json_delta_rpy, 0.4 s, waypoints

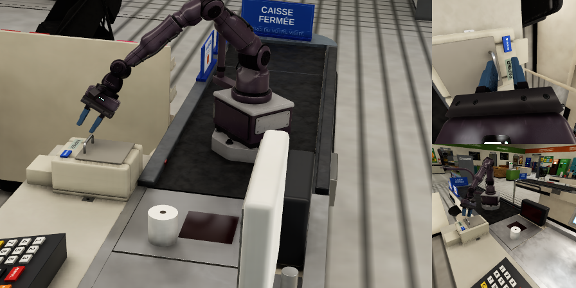R 555 -35 184, 57 -4 -82, 63 -62 47, 29. Camera 1359 1662 987, -54 -73 -42, -82 58 4

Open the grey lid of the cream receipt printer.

{"arm": {"position": {"x": -8.9, "y": -3.1, "z": -40.7}, "rotation": {"roll": 0.4, "pitch": 0.1, "yaw": -0.4}}}
